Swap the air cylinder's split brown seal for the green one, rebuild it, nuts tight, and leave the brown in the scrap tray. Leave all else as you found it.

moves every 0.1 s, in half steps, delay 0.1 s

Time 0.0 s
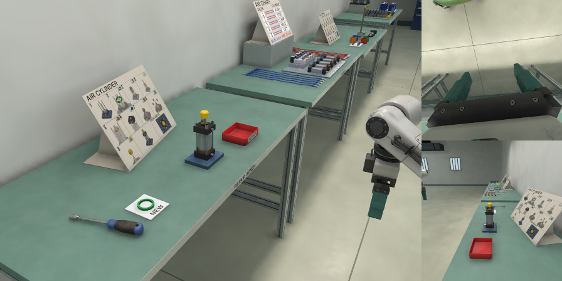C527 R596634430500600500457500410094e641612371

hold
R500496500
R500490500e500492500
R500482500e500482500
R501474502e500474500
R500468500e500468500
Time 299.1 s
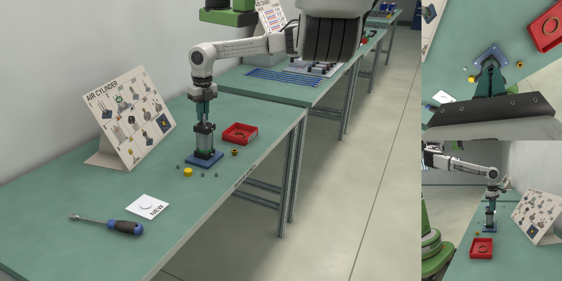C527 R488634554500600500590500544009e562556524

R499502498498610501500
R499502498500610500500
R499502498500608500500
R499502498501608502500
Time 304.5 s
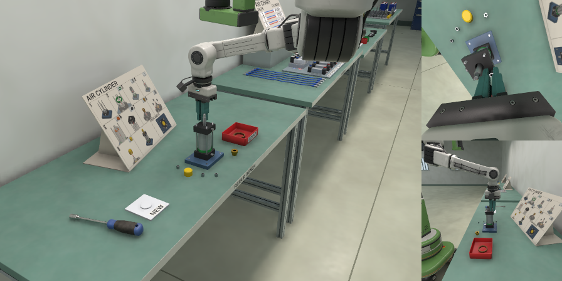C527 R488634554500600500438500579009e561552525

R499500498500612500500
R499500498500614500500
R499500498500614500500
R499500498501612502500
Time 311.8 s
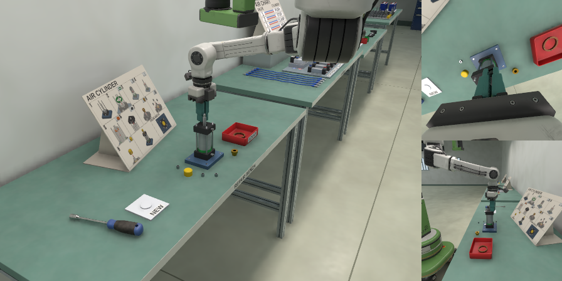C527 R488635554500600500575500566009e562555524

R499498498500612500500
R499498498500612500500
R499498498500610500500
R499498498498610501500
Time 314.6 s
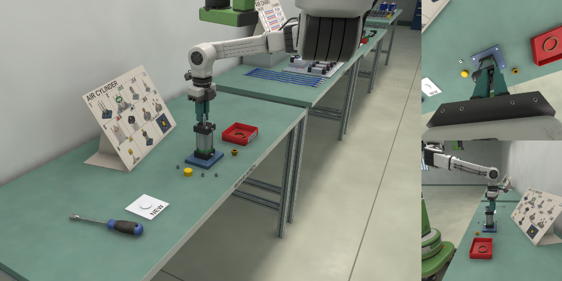C527 R487635554500600500552500586014e561554525

R500500500500388500500
R500498500500388500500
R502498499500388500500
R500498500500388500500
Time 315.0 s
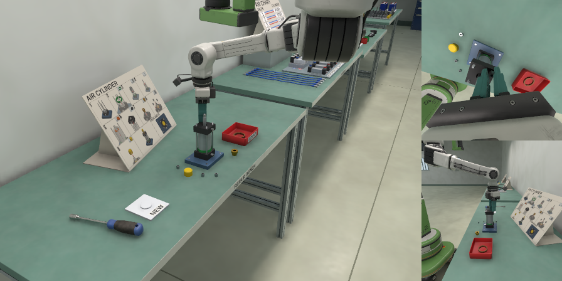C527 R487635554500600500484500599014e561552525

R500500500500388500500e500502500
R499500498500388500500
R502500499499388498500
R500498500499388498500
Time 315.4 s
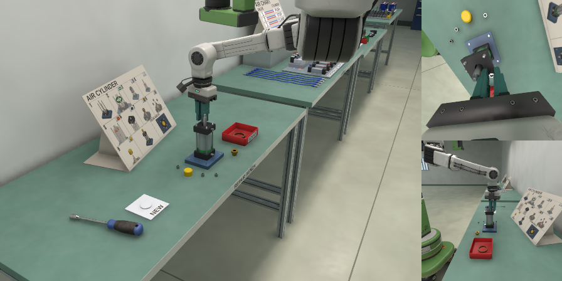C527 R488635554500600500412500548014e561552525

R500498500500390500486
R500500500500390500500
R502500499500396500500
R499500498500432500500
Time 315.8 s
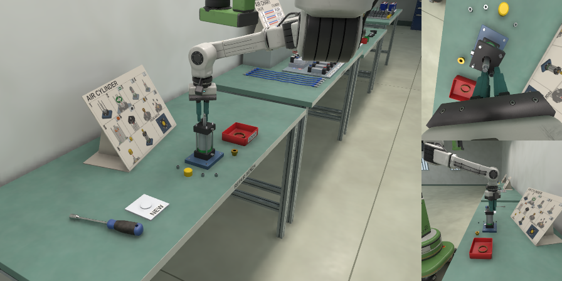C527 R488635554500600500402500480014e561551525

R500498500500474500500
hold
R500498500500500500500
hold
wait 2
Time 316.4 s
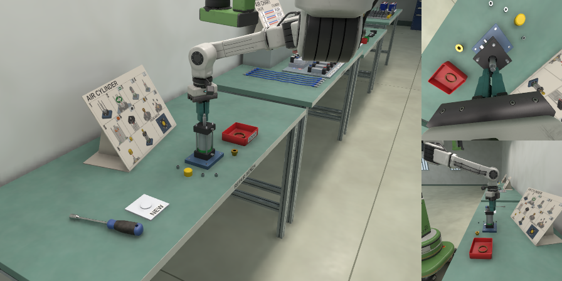C527 R488635554500600500412500452009e561550525

R497498499500544500500
R497498499500590500500
R498498501500610500500e505508497
R500498500501612502500
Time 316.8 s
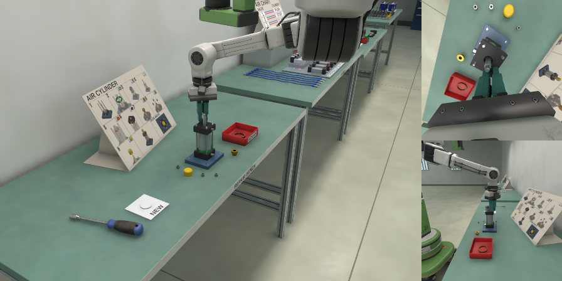C527 R488635554500600500400500490009e561550525

R500498500501612502500
R500498500500612500500
R500498500500612500500
R500498500500612500500
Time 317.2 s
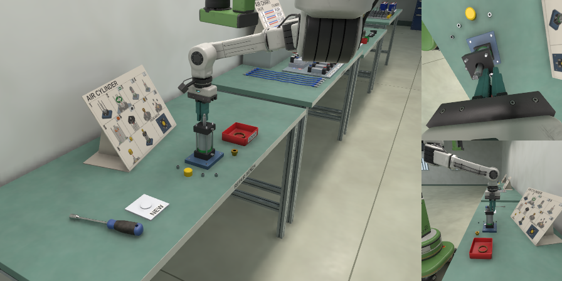C527 R488635554500600500424500565009e561552525

R500498500500612500500
R500498500500612500500
R500498500500612500500e503512496
R499498498501612502500
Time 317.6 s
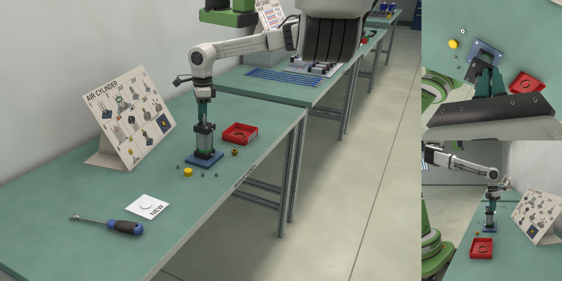C527 R488635554500600500494500600009e561552525

R501498497501612502500
R501498497500612500500
R501498497500612500500
R501498497500612500500
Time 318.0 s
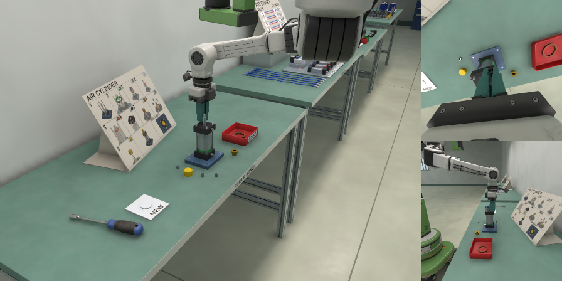C527 R488635554500600500568500573009e562554524

R501498497500612500500
R501498497498610501500
R499498498498610501500
R499498498498612501500
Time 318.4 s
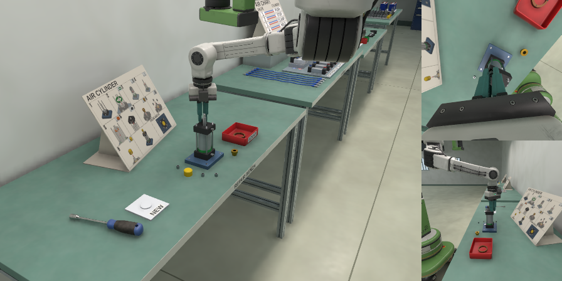C527 R488635555500600500600500502009e562556524

R499498498500612500500
R499498498500612500500e504514495
R499498498500612500500
R499498498500612500500
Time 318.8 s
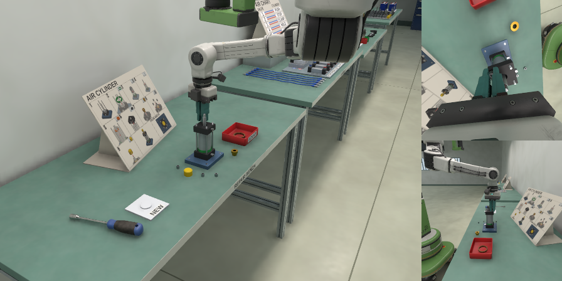C527 R488635554500600500570500429009e562558524

R499498498501612502500
R499498498499604503510
R499498498499566503505
R497498499500526500500
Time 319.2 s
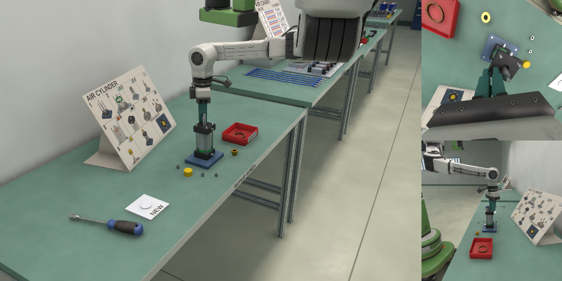C527 R488635554500600500503500400009e562560523

hold
R500500500500492500500
R502500499500454500500
R502500499500414500500
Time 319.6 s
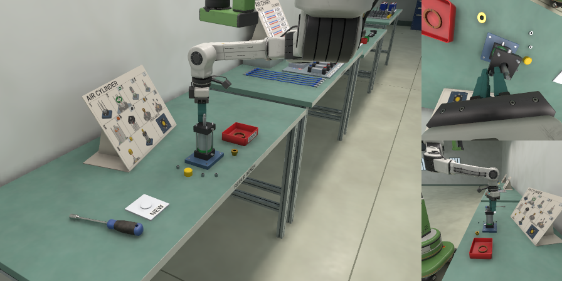C527 R487635554500600500503500400014e562560523

R500500500500394500500
R500500500500390500500
R500498500500388500500
R502498499500388500500
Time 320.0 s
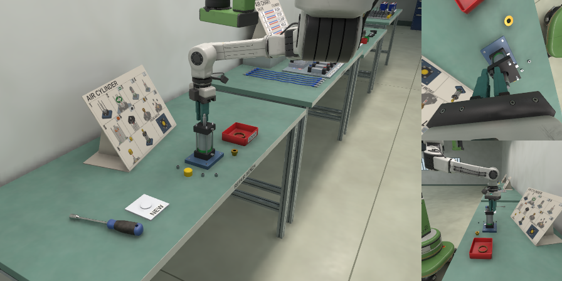C527 R487635554500600500571500429014e562558524

R502498499500388500500
R500498500500388500500
R500500500500388500500
R500500500500388500500e498498501
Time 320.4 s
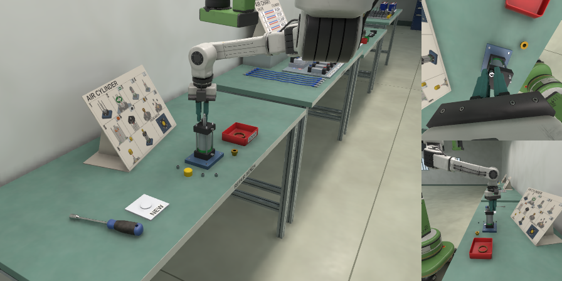C527 R488635554500600500600500502014e562556524

R500500500500388500500
R499500498500388500500
R500498500500388500500
R500498500500388500500
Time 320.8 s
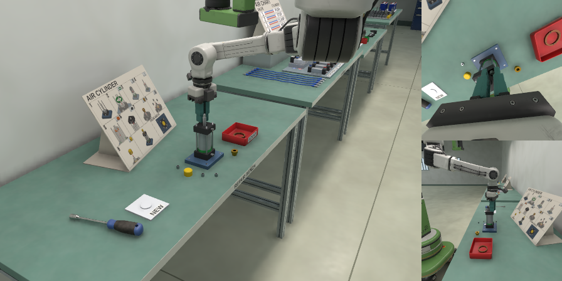C527 R487635554500600500568500574014e562555524

R500498500500388500500
R499500498500388500500
R500500500500388500500
R500500500500388500500
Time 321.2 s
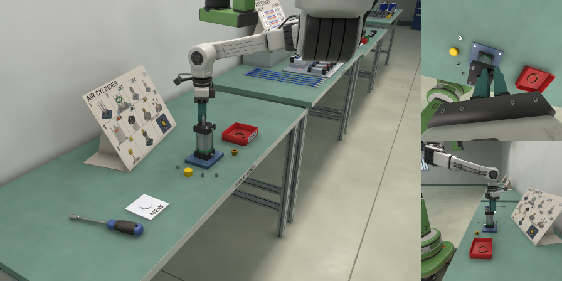C527 R487635554500600500493500600014e561553525

R500498500500388500500
R500498500500388500500
R502498499500390500500e500504500
R502500499500390500500
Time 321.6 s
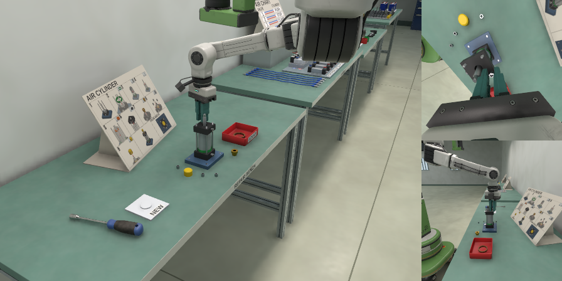C527 R487635554500600500423500564014e561551525

R502500499500388500500
R500498500500388500486
R499500498500388500500
R500500500500396500500
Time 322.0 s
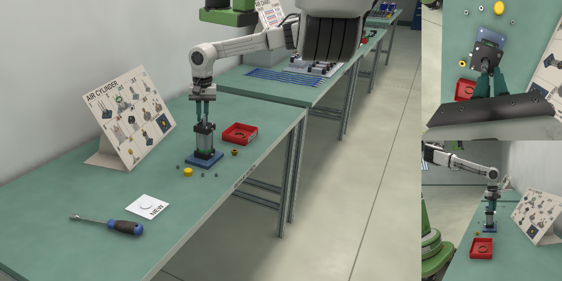C527 R488635554500600500401500490014e561551525

R500500500500432500500
hold
hold
R500500500500500500500
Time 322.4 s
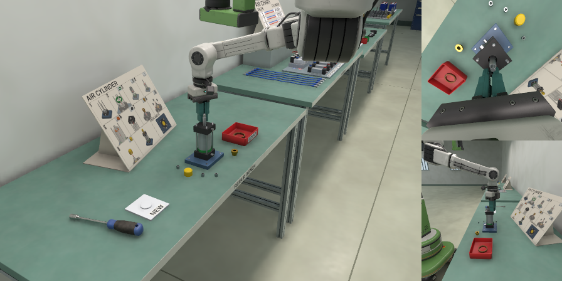C527 R488635554500600500412500452009e561551525

hold
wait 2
R497500499500544500500
R497500499500588500500
R499500498500608500500
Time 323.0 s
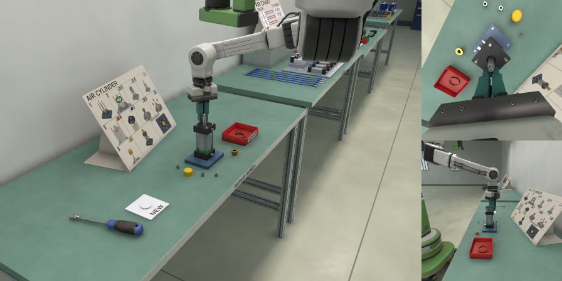C527 R488635554500600500404500470009e561551525

R500500500501608502500
R500500500501608502500
R500500500500610500500e505508497
R500500500500610500500
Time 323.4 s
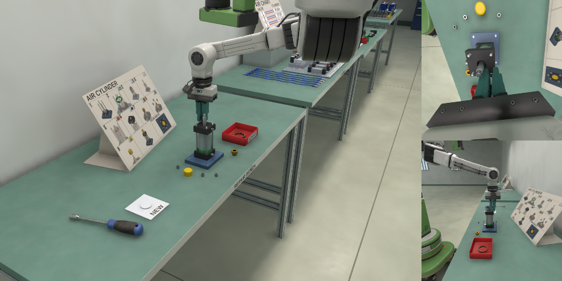C527 R488635554500600500411500546009e561551525

R500500500500608500500
R500500500501608502500
R500500500501610502500
R499500498500610500500
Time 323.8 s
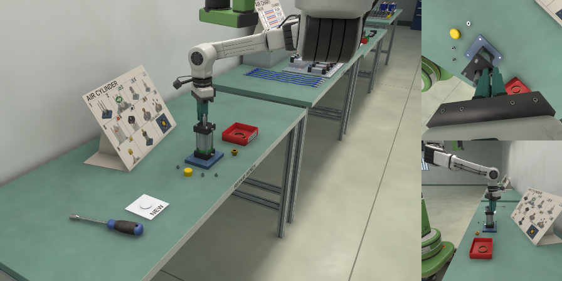C527 R488635554500600500480500598009e561552525

R499500498500608500500
R499500498500608500500e503512496
R502500499500610500500
R501500497500610500500
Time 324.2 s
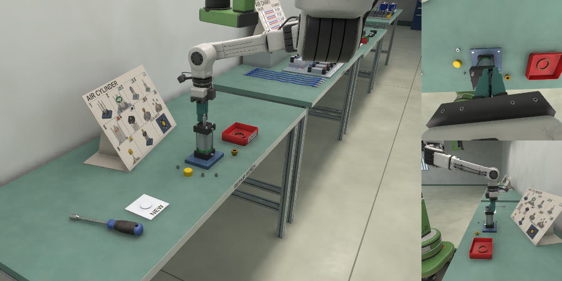C527 R488635554500600500546500589009e561554525

R501500497500608500500
R499500498500608500500
R499500498500610500500
R499500498501610502500
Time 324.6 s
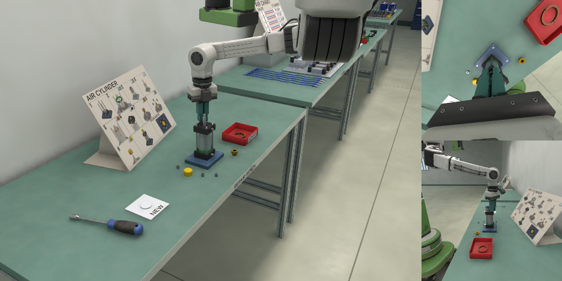C527 R488635554500600500595500530009e561555524

R499500498501608502500
R499500498500608500500
R499500498498610501500e504514495
R499500498498610501500
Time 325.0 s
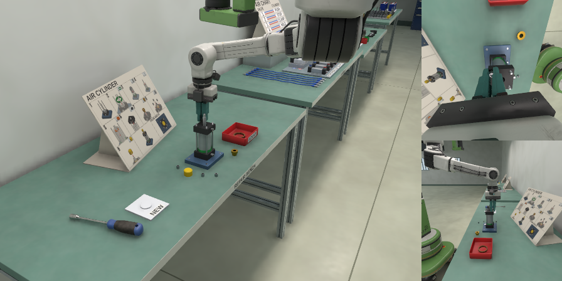C527 R488635554500600500589500454009e562556524

R499500498500602500500
R499500498500564500500
R499500498501526502500
hold
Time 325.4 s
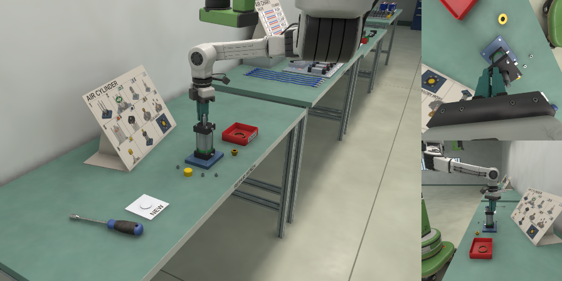C527 R488635554500600500548500412009e562558524

hold
R499500498498500501510
R499500498498500501505
hold
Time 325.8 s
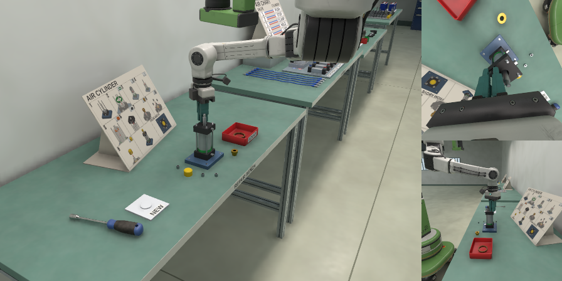C527 R488635554500600500548500412009e562558523

hold
hold
R500498500
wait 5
R501500502
hold
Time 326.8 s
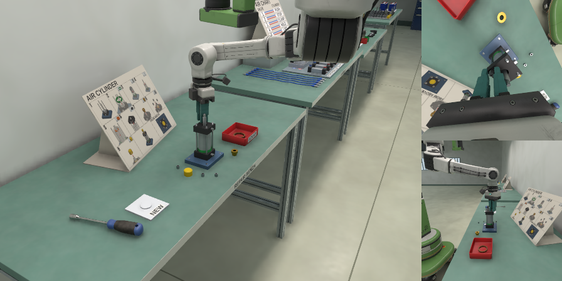C527 R488635554500600500548500412014e562559523

hold
hold
R502480499
R502456499
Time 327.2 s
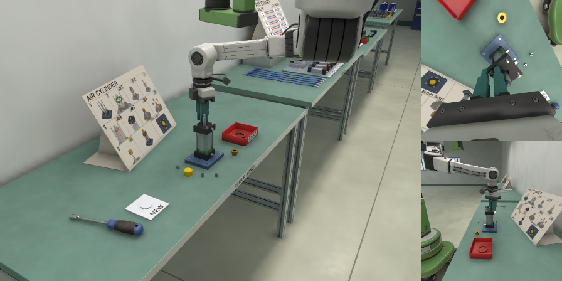C527 R488635554500600500548500412014e562559523

R501424497502496499500
R499410494500488500500
R500424482500462500500
R502456470500438500505
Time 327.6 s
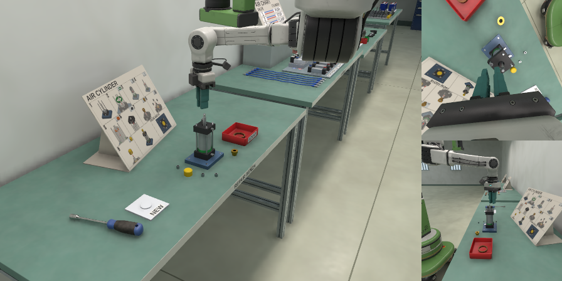C527 R488619554500600500554500416014e564551525

R502492461499422498500
R501514459499414498500e512510496
R500528457500412500500
R502534458500412500500
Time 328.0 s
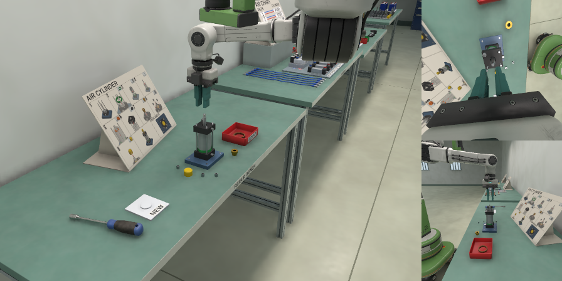C527 R488618546500600500591500458019e567549525

R502536458500412500500
R501536459500412500500
R500536457500412500500
R502536456499412498500
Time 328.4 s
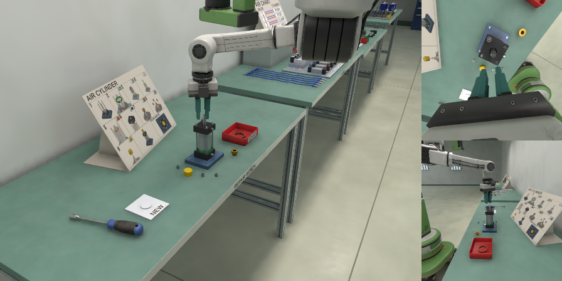C527 R488626537500600500598500520019e568551524

R502538456500412500500
R501540459500414500500
R501546459500414500500
R501554459500412500500
